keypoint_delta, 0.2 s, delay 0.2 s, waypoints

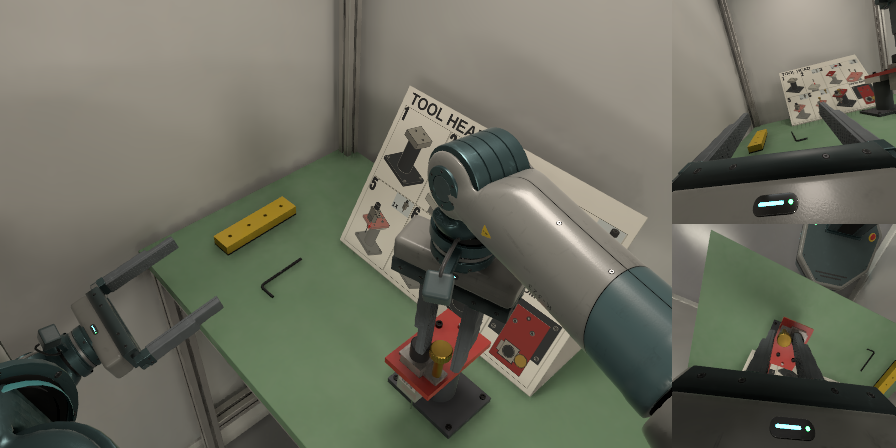R 124 594 417, 0 100 -1, -83 0 56, 34. L -220 690 619, 78 -23 58, 61 10 -79, 128. Base. Camera 788, 0 69 73, 100 0 0

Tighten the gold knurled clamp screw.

R500500502506501544492500452 L499500501500499500500500500 B500500500
